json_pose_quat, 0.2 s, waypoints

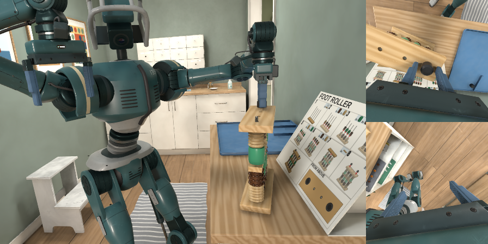R 259 -326 345, 0 0 -100, 0 -100 0, 110. L 505 174 261, -1 0 -100, -50 87 1, 45. Base. Camera 841 -560 408, -66 71 -25, 74 67 -7
{"right": {"position": [0.259, -0.326, 0.345], "rotation": [0.000, -1.000, 0.000, 0.000], "gripper": 0.110}, "left": {"position": [0.505, 0.174, 0.261], "rotation": [0.002, 0.258, -0.966, -0.002], "gripper": 0.045}, "base": [0.000, 0.000, 0.000]}

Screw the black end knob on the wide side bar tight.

{"left": {"rotation": [0.005, 0.496, -0.868, 0.002]}}
